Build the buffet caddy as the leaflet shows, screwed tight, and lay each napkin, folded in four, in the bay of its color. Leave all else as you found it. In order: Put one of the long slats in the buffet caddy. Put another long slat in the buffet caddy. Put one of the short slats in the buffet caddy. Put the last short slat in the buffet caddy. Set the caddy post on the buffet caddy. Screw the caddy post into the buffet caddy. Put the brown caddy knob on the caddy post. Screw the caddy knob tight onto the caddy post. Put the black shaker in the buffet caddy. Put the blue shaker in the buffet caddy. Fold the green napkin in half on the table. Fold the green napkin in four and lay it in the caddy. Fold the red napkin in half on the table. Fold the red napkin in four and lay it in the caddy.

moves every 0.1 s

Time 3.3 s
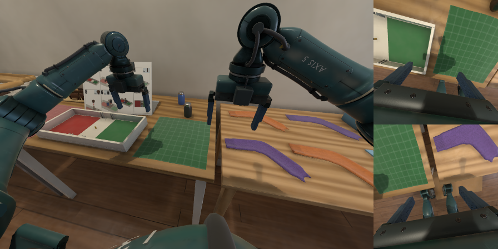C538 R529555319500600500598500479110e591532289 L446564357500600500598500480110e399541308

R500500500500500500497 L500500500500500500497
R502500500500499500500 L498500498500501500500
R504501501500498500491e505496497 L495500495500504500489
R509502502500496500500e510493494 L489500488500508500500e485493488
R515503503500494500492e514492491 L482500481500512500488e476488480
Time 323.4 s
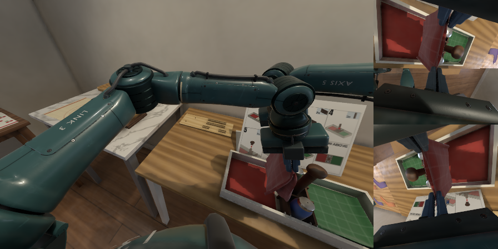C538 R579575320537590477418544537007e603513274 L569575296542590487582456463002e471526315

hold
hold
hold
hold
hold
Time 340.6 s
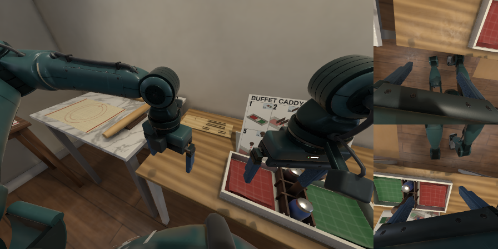C538 R548569284501600501400501508110e617513258 L487576305501600500587499451109e412515311

R498500497
hold
hold
hold
hold
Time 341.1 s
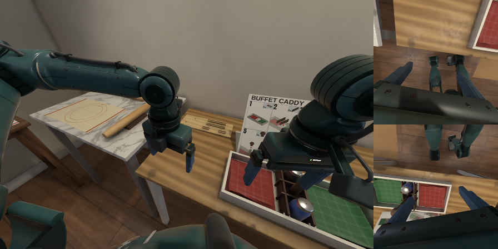C538 R547568283500600500400500508110e617513257 L487576305501600500587499451109e412515310

hold
hold
hold
hold
hold
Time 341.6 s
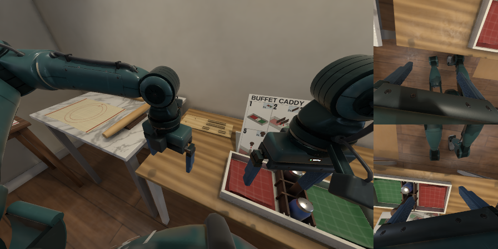C538 R547568283500600500400500508110e617513257 L487576305501600500587499451109e412515310

done
